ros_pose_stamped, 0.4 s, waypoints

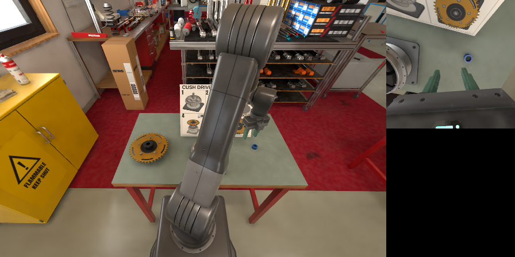R 433 -285 122, 0 0 -100, 30 -95 -1, 49. Base. Head 0 45. Camera -87 -1 693, 71 0 -71, 0 -100 0
pose: {position: {x: 0.4330, y: -0.2848, z: 0.1223}, orientation: {x: -0.988, y: -0.152, z: 0.000, w: 0.002}}
gripper: {position: 0.0488}
base: {forward: 0.0000, left: 0.0000, turn_left: 0.000}
head: {pan: 0.002, tilt: 0.786}

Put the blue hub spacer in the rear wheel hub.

pose: {position: {x: 0.4499, y: -0.3408, z: 0.0739}, orientation: {x: -0.988, y: -0.152, z: 0.001, w: -0.001}}
gripper: {position: 0.0528}
base: {forward: 0.0001, left: 0.0000, turn_left: 0.000}
